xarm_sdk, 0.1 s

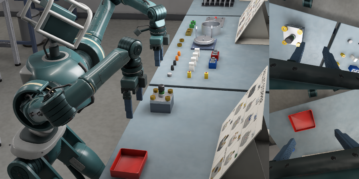R 390 -182 211, 0 0 -100, 0 100 0, 110. L 368 264 177, 0 1 -100, -2 100 1, 50. Base. Camera 796 -1417 943, -27 84 -46, 96 27 -7
right.set_servo_cartesian([390.3, -181.7, 210.6, 179.7, 0.0, -180.0])
right.set_gripper_position(850)
left.set_servo_cartesian([367.5, 263.7, 176.6, 179.5, -0.3, -178.6])
left.set_gripper_position(388)
base.move(0.0, 0.0, 0.0)

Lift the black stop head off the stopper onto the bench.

right.set_servo_cartesian([395.1, -205.9, 210.6, 180.0, 0.0, -180.1])
left.set_servo_cartesian([379.6, 224.5, 171.5, 179.9, -0.1, -178.6])
